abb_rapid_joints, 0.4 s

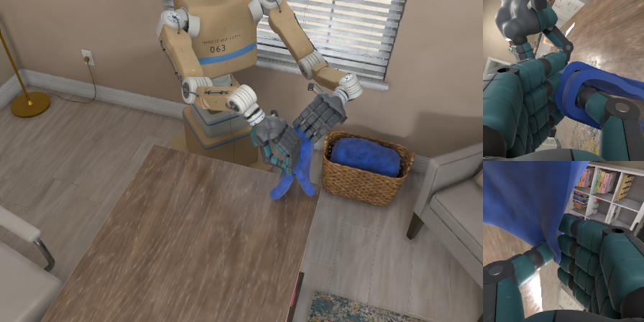R joints 76 20 53 36 -78 -31, 871 -129 1013, 63 37 -69, 45 55 70, 2, tips 0 -26 178, 43 2 183, 14 2 183, -14 2 183, -43 2 183. L joints 62 17 59 86 -69 -33, 778 -9 1026, 33 -93 -18, -45 1 -89, 2, tips 0 19 180, 43 -8 184, 14 -8 184, -14 -8 184, -43 -8 184. Torso joints 367. Camera 1728 -751 2145, -61 31 -73, 45 89 0
T_ROB_R: MoveAbsJ [76.2,19.9,52.5,36.0,-78.0,-31.3], vmax, fine, tool0;
T_ROB_R: g_MoveTo 2.3;
T_ROB_R: Set_thumb [0.0,-26.4,177.7];
T_ROB_R: Set_index [42.7,1.7,183.0];
T_ROB_R: Set_middle [14.2,1.8,183.1];
T_ROB_R: Set_ring [-14.2,1.7,183.1];
T_ROB_R: Set_little [-42.7,1.6,183.0];
T_ROB_L: MoveAbsJ [62.4,17.3,59.3,85.9,-68.8,-32.6], vmax, fine, tool0;
T_ROB_L: g_MoveTo 1.8;
T_ROB_L: Set_thumb [0.0,19.2,180.4];
T_ROB_L: Set_index [42.7,-8.4,184.1];
T_ROB_L: Set_middle [14.2,-8.4,184.1];
T_ROB_L: Set_ring [-14.2,-8.4,184.1];
T_ROB_L: Set_little [-42.7,-8.3,184.1];
Set_torso [367.2];

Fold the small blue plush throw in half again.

T_ROB_R: MoveAbsJ [68.6,20.1,58.8,42.6,-65.8,-33.1], vmax, fine, tool0;
T_ROB_R: g_MoveTo 0.0;
T_ROB_R: Set_thumb [0.0,-7.8,171.2];
T_ROB_R: Set_index [42.7,-7.1,178.9];
T_ROB_R: Set_middle [14.2,-7.1,178.9];
T_ROB_R: Set_ring [-14.2,-7.1,178.9];
T_ROB_R: Set_little [-42.7,-6.5,178.6];
T_ROB_L: MoveAbsJ [63.0,18.0,57.1,86.2,-67.7,-33.7], vmax, fine, tool0;
T_ROB_L: g_MoveTo 0.0;
T_ROB_L: Set_thumb [0.0,-6.6,168.5];
T_ROB_L: Set_index [42.7,3.2,179.2];
T_ROB_L: Set_middle [14.2,3.2,179.2];
T_ROB_L: Set_ring [-14.2,3.2,179.2];
T_ROB_L: Set_little [-42.7,3.3,179.1];
